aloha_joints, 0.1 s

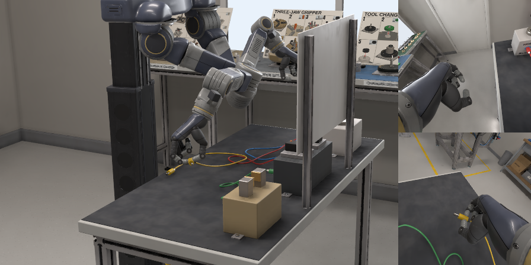R joints -20 64 88 106 -89 -74 76, 294 -503 939, 23 -20 -95, -88 -46 -12, 2, tips 18 34 106, 18 57 107, 6 45 63, -10 43 56, -22 42 51. L joints -25 43 70 128 -12 -115 -34, 401 305 1002, 8 -25 -97, -95 -31 0, 10, tips 17 -29 107, 18 -65 108, 6 -43 74, -10 -40 66, -21 -39 59. Torso joints 605. Base. Camera 906 -2071 1519, -34 90 -28, 94 34 -3
[-0.438, 0.749, 1.227, 2.232, -0.204, -2.005, -0.593, 0.11, 0.017, -0.029, 0.107, 0.018, -0.065, 0.108, 0.006, -0.043, 0.074, -0.010, -0.040, 0.066, -0.021, -0.039, 0.059, -0.344, 1.111, 1.540, 1.857, -1.546, -1.297, 1.328, 0.02, 0.018, 0.034, 0.106, 0.018, 0.057, 0.107, 0.006, 0.045, 0.063, -0.010, 0.043, 0.056, -0.022, 0.042, 0.051, 0.605, 0.000, 0.000, 0.000]

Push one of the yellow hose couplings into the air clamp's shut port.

[-0.438, 0.750, 1.227, 2.232, -0.205, -2.005, -0.593, 0.11, 0.018, -0.029, 0.107, 0.018, -0.065, 0.108, 0.006, -0.044, 0.074, -0.010, -0.040, 0.065, -0.021, -0.040, 0.059, -0.264, 1.130, 1.538, 1.831, -1.443, -1.210, 1.126, 0.00, 0.020, 0.049, 0.098, 0.021, 0.044, 0.099, 0.006, 0.045, 0.063, -0.011, 0.042, 0.056, -0.021, 0.042, 0.051, 0.605, 0.000, 0.000, 0.000]
